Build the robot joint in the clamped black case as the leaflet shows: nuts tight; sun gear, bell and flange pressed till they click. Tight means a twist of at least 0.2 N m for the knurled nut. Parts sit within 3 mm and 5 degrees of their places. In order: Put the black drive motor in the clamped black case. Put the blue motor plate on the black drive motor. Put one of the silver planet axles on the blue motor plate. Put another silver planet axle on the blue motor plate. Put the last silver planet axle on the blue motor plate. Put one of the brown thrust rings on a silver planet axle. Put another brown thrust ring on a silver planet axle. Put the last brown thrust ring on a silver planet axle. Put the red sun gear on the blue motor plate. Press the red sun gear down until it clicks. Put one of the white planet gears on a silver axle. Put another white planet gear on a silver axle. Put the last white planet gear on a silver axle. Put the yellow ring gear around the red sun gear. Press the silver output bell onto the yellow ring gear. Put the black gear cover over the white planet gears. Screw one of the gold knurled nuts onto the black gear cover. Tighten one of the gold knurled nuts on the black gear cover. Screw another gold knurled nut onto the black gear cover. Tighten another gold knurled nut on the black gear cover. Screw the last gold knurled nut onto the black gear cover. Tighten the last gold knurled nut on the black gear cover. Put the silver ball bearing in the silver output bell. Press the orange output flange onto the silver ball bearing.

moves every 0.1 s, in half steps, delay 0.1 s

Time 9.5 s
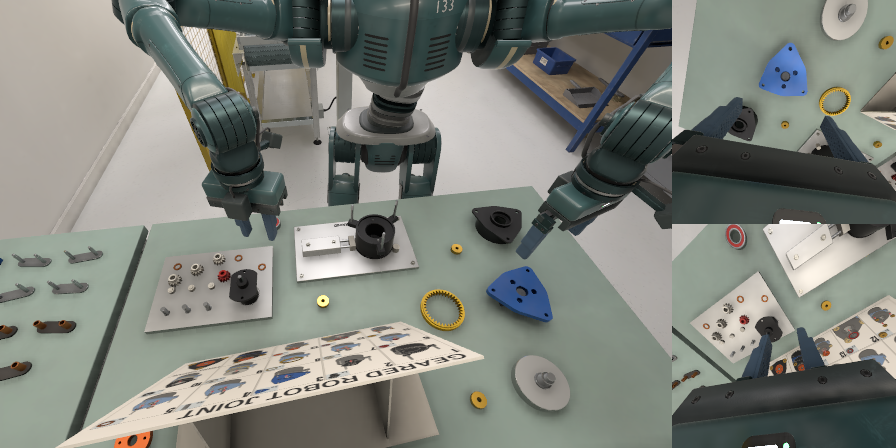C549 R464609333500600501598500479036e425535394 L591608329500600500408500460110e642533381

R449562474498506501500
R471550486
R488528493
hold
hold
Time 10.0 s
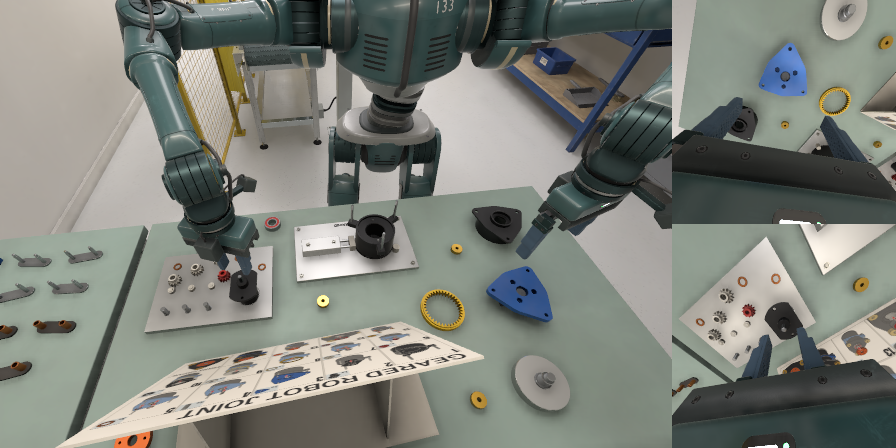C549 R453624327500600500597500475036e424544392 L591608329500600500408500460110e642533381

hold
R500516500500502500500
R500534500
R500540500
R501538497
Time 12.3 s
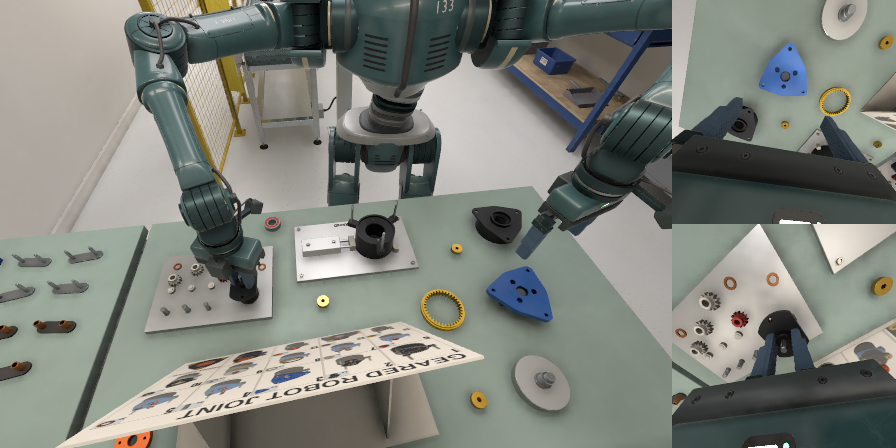C549 R453635327500600500597500475021e426548390 L591608329500600500408500460110e642533381

R555446528e498466508
R572444536e503464505
R579446539e511466498
R583448541e514468496
R582448539e517468493
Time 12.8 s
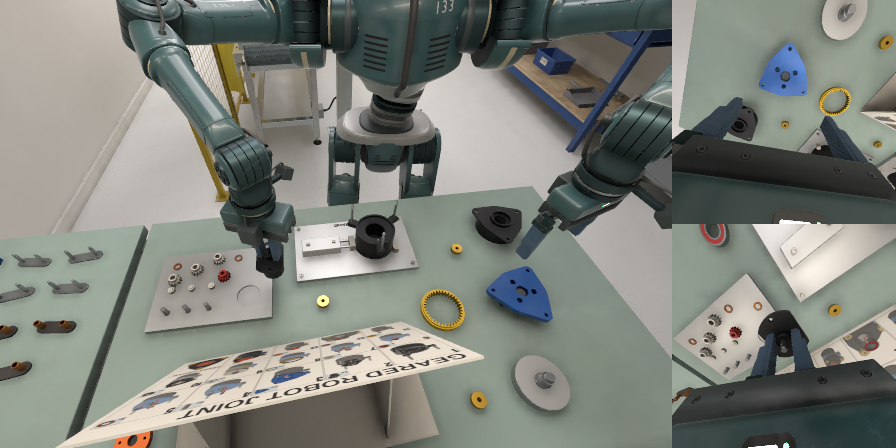C549 R470622336499600500597500475021e426541391 L591608329500600500408500460110e642533381

R582448539e522466490
R582448539e525468488
R584450542e532466486
R584456542e537468483
R587470543e543472478
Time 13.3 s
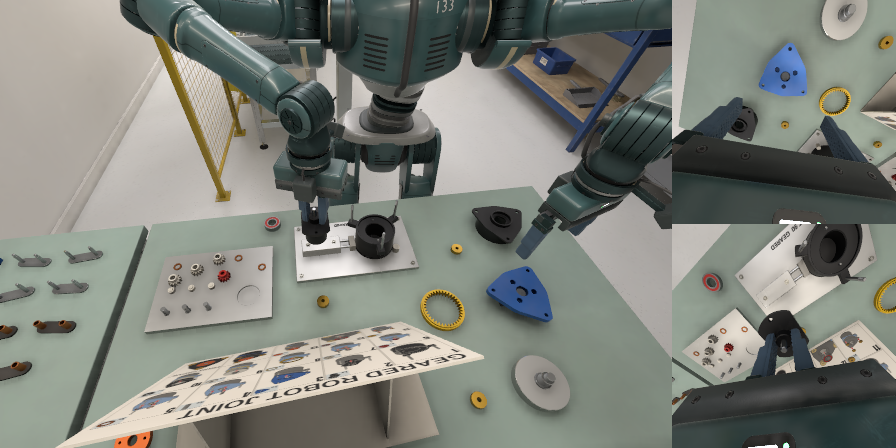C549 R492608346500600500597500475021e433532388 L591608329500600500408500460110e642533381

R591482542e551478473
R592492544e559482470
R589500543e562484470
R579510539e559492473
R559520530e549502476
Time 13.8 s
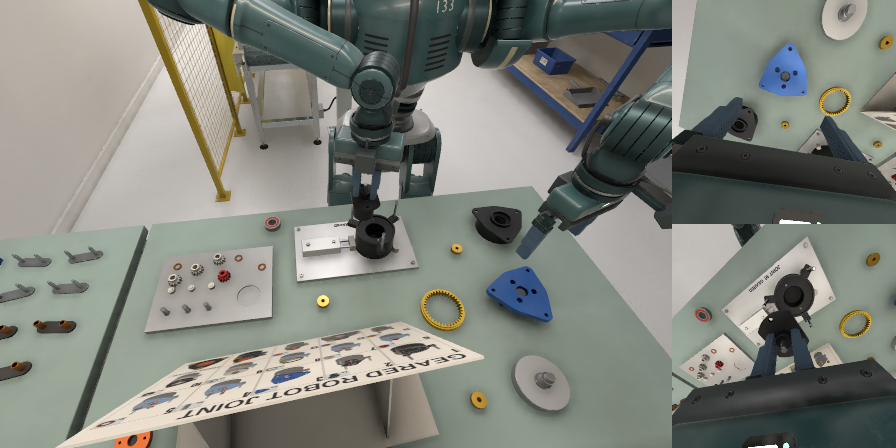C549 R516606358500600500597500475021e447526381 L591608329500600500408500460110e642533381

R533534517e531512482
R513546505e518520483
R503552501e512524485
R500550500e508524487
R500542500e508520490
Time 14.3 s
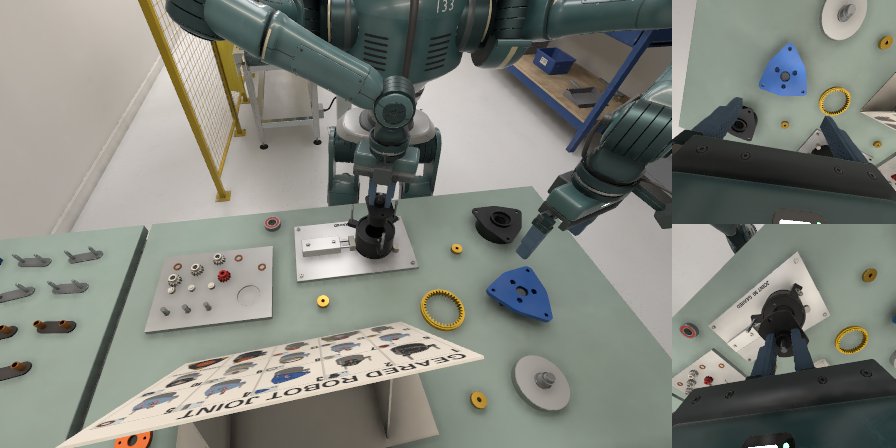C549 R523617361500600500597500475021e456529376 L591608329500600500408500460110e642533381

R500528500
R500514500
hold
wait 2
R497500499500498500500
R494504499
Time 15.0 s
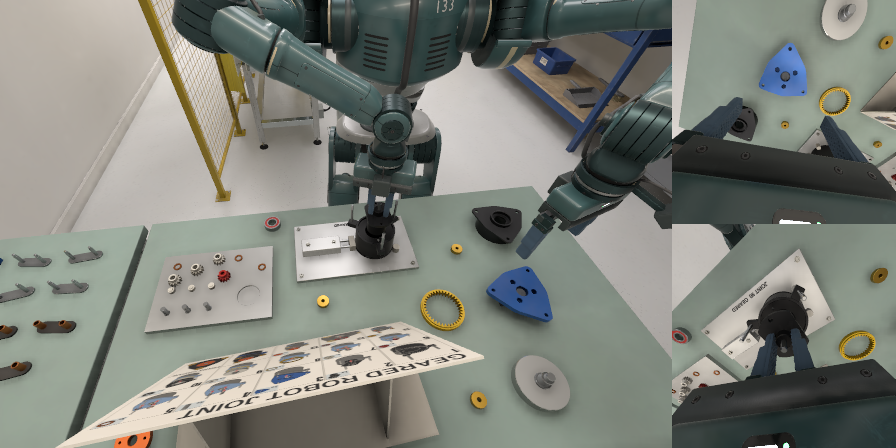C549 R523622361500600500597500475021e457533374 L591608329500600500408500460110e642533381

R496508501
R500512500
R500518500
R500522500
R500526500
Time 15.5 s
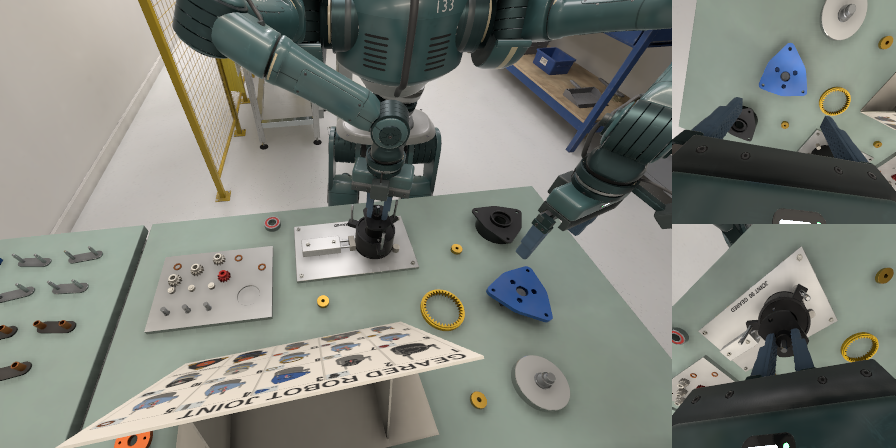C549 R522625361500600500597500476021e457535373 L591608329499600500408500460110e642533381

R500528500
R500526500
R500524500
R500522500
R500518500
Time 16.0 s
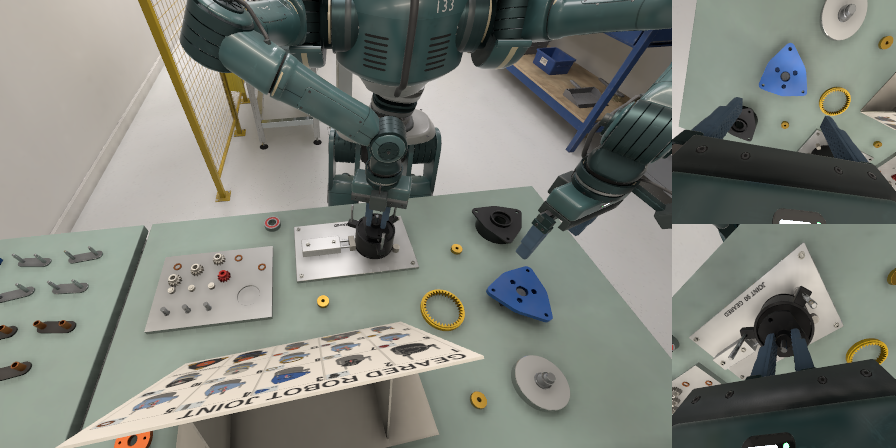C549 R522633361500600500597500475021e459539372 L591608329500600500408500460110e642533381

R500512500
R500508500
hold
hold
R499506498500500500510
R499506498500500500509
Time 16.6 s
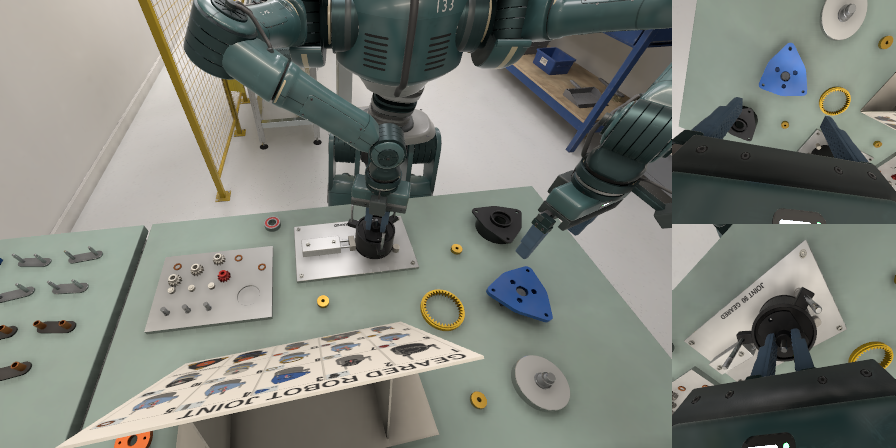C549 R522635361500600500597500475021e459541371 L591608329500600500408500460110e642533381

R500504500
hold
hold
hold
R500488500 L503512498500506500460
R498472501 L510526493500514500460
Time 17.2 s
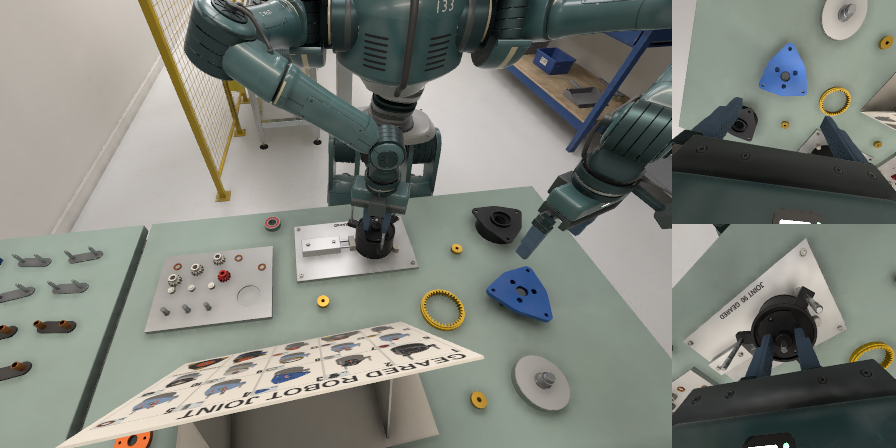C549 R522636361500600500597500475030e459541371 L591608329500600500408500460110e642533381

R500446500e489464512 L518544490500524500460
R496426501500502500500e483454518 L524556489500530500460
R476426497500508500500e465456526 L527564489500532500460
R451442492500516500500 L527566487500534500465
R423464486500526500500 L525566488500534500500
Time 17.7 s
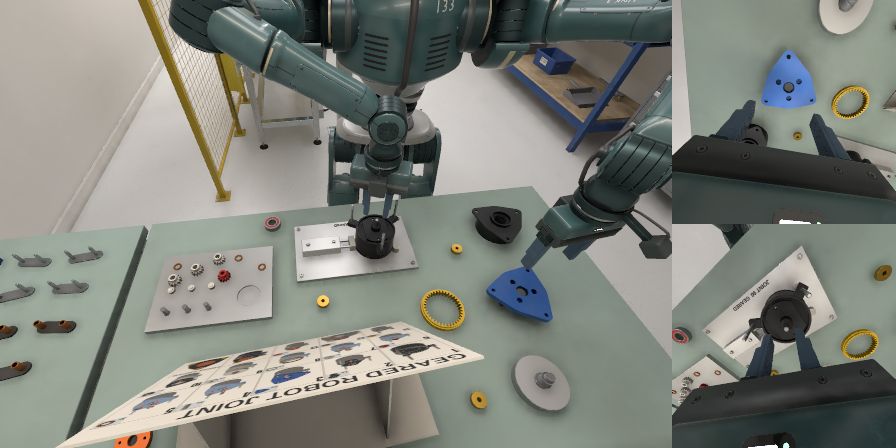C549 R520621361500600500596500473030e454532375 L596620327500600500402500481072e643539380

R403480485500534500500 L524564489499532498500
R395488484500536500500 L516554492499522498500e505544497
R395490484500536500500 L507542496500512500500e503538498
R395490484503538501500 L504524499e498514497
R397488483501536502500e429526560 Le499500498
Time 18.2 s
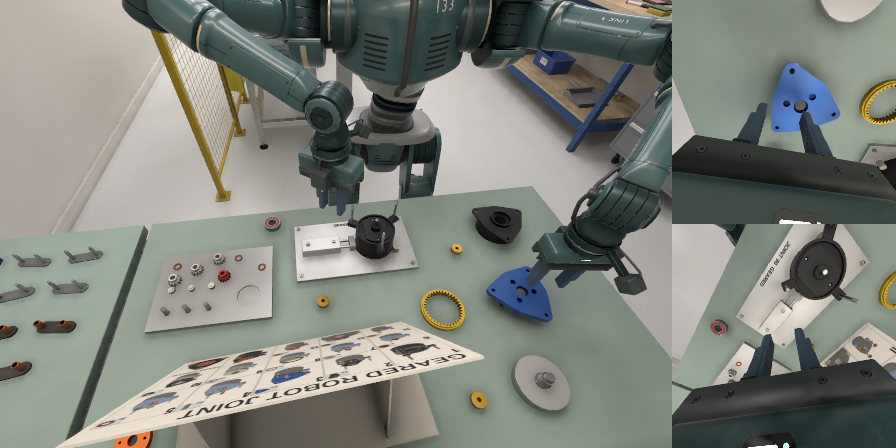C549 R495615357501600500584499446030e433530388 L601636324500600500400500505046e643550378

R397488483500536500500e434534559
R395490484500536500500e441540559 L500500500
R395490484501536502500
R394490482499538503500
R394488482498538501500
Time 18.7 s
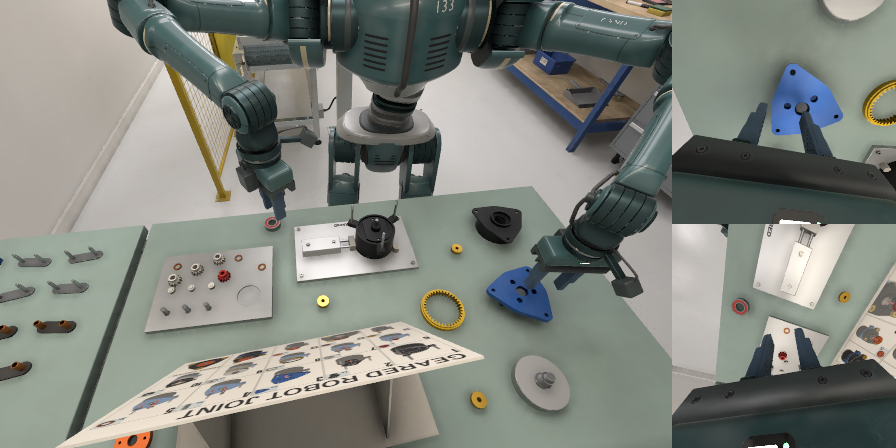C549 R467612353501600500561500421030e416539405 L601637324500600500400500505046e643550378

R397488483500536500500
R398488484500536500500
R400488483501534502500
R405490484501532502500
R416492486500530500500
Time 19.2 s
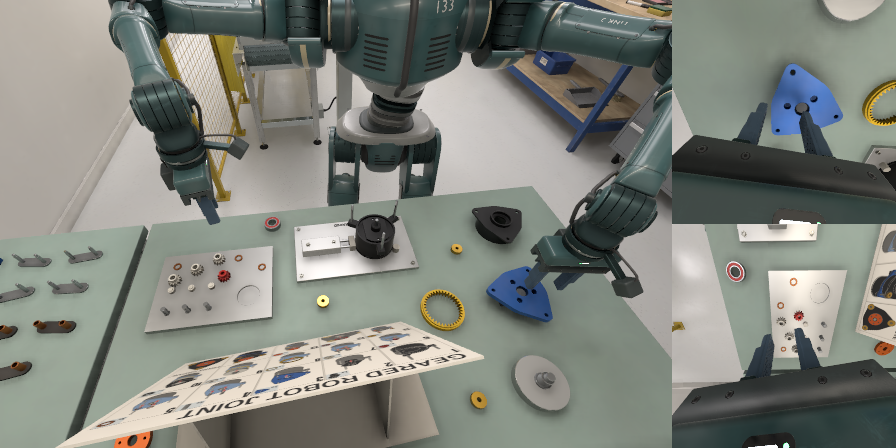C549 R439609348501600500531500405030e409543416 L601636324500600500400500505046e643550378

R448496491498518501500
hold
hold
R502498499
R500500500500500500500
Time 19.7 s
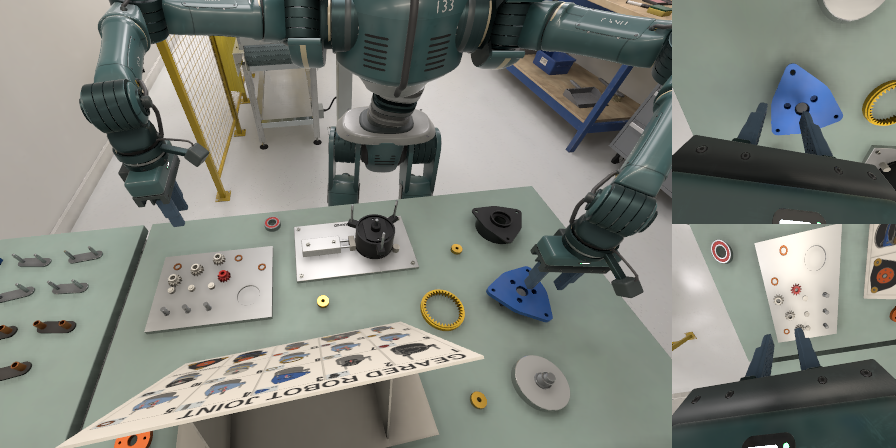C549 R427608346500600500517500401030e408545419 L601636324500600500400500505046e643550378

R500500500 L500504500496500501500
L499510498490500499500
L499516498483500500500
L499520498478500500500
L499518498479500502500
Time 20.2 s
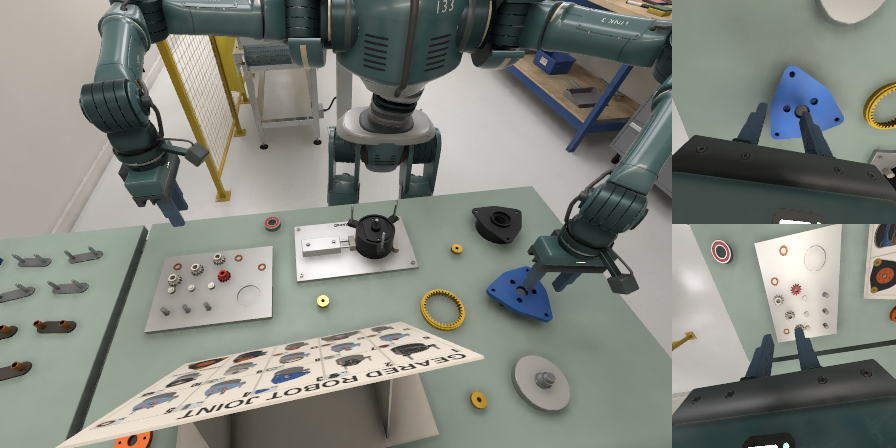C549 R427608346500600500517500401030e408545419 L601638324500600493400500505046e644550379

L497512499487500502500
L499512498
L500514500
L499510503
L501504504e505508504
